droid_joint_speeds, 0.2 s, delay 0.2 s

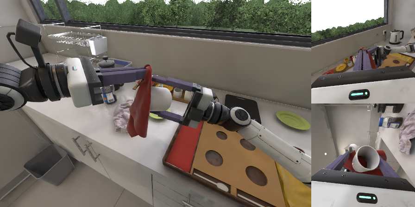R joints 32 45 -39 114 132 -25 25, 481 -13 239, 32 93 15, -3 16 -99, 108. L joints 60 52 -44 131 75 -37 11, 456 8 330, 46 -88 -14, -89 -46 -4, 2. Torso joints 338. Base. Head -3 39. Camera 156 -5 468, 78 -4 -63, -5 -100 0

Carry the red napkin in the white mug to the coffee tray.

[-0.01, -0.01, 0.01, -0.01, 0.01, -0.01, -0.01, 0.03, 0.00, 0.00, 0.00, 0.00, 0.00, 0.00, 0.00, 1.00, 0.000, 0.000, 0.000, 0.00, 0.00, 0.00]
